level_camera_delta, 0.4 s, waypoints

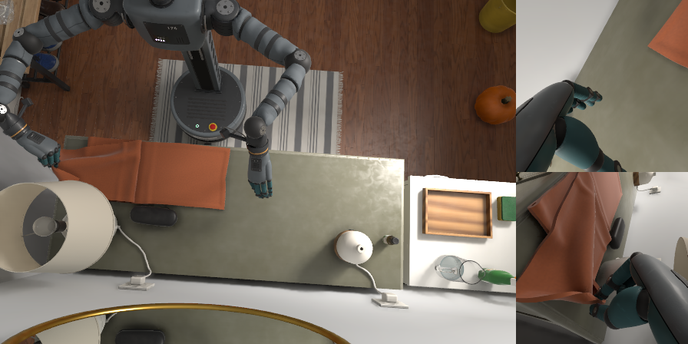R -652 1169 191, -11 78 -61, 98 0 -18, 0, tips 15 35 125, 17 51 126, 6 45 63, -10 43 56, -22 42 51. L 34 1165 152, 32 94 -8, 20 1 98, 96, tips 15 12 123, 21 -104 125, 4 -106 126, -13 -107 122, -28 -102 103. Camera 1259, 2 99 14, 100 -2 0

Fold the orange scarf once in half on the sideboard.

R440531505497509501501t502524491i504479491m500500500r500500500l500500500 L402525501500498502500t500500500i500499500m500500500l500499500
